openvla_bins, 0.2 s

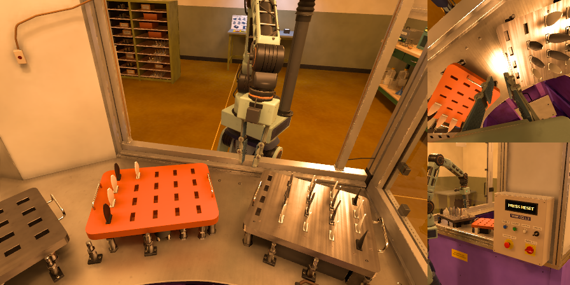R 105 45 704, -9 89 45, 89 28 -36, 30. Base. Camera 637, 3 -84 -54

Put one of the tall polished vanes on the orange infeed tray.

165 130 123 128 136 134 55 128 128 128
